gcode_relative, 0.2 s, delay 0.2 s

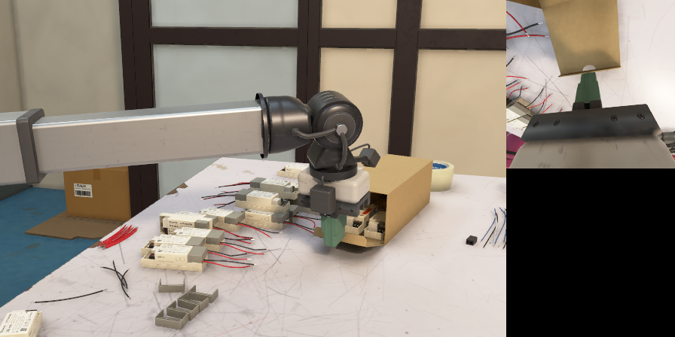R 960 -373 44, 12 7 -99, 50 -87 0, 0. Camera 457 -1039 368, 46 85 -26, 88 -48 0

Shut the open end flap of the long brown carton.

G91 G1 X-4.7 Y-3.4 Z1.1 A0.0 B0.0 C0.0 S0.3
